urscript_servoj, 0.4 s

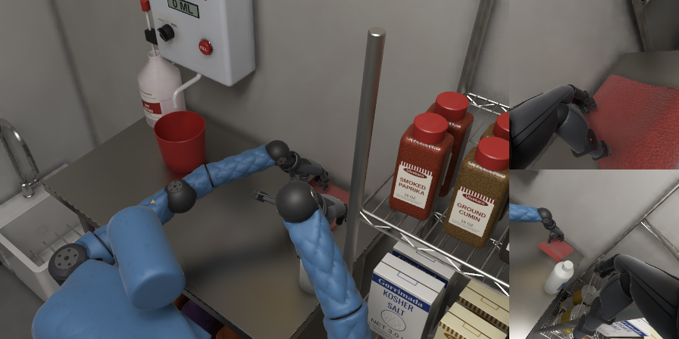R joints 162 48 -79 92 -74 115 -131, 415 -276 1266, 0 0 -100, 100 0 0, 96, tips 17 -13 122, 29 106 124, 6 107 125, -18 107 121. L joints 113 -7 -89 25 86 -61 13, 785 -5 935, 2 -1 -100, -93 36 -2, 69, tips 17 -4 124, 27 -89 125, 6 -90 125, -16 -90 121. Torso joints 192. Camera -200 -662 2116, 55 49 -68, 64 -77 -4
servoj([2.8195, 0.8447, -1.3788, 1.6065, -1.2895, 2.0142, -2.2923]) # right
rq_move(0) # right
set_thumb([0.017, -0.013, 0.122]) # right
set_index([0.029, 0.106, 0.124]) # right
set_middle([0.006, 0.107, 0.125]) # right
set_ring([-0.018, 0.107, 0.121]) # right
servoj([1.9715, -0.1161, -1.5468, 0.4435, 1.4946, -1.0619, 0.2251]) # left
rq_move(71) # left
set_thumb([0.017, -0.004, 0.124]) # left
set_index([0.027, -0.089, 0.125]) # left
set_middle([0.006, -0.090, 0.125]) # left
set_ring([-0.016, -0.090, 0.121]) # left
set_torso([0.192])

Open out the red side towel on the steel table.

servoj([1.9580, -0.1095, -1.5470, 0.4590, 1.4897, -1.0691, 0.2340]) # left
rq_move(70) # left
set_thumb([0.017, -0.003, 0.124]) # left
set_index([0.027, -0.090, 0.125]) # left
set_ring([-0.017, -0.090, 0.121]) # left
